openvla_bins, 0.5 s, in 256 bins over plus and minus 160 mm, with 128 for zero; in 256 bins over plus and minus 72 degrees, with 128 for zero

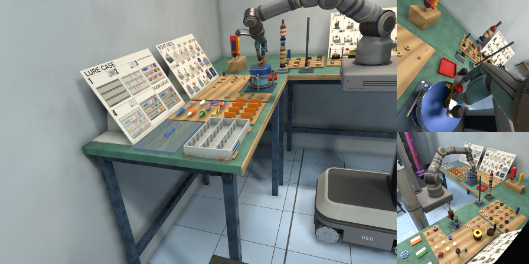R 308 -370 1369, 11 90 42, 64 -39 66, 15, tips 13 20 105, 13 58 106, 6 36 61. Base. Camera 1223, -11 -90 -42

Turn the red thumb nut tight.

128 128 128 117 41 88 47 128 128 128 128 128 128 127 128 129 128 128 128
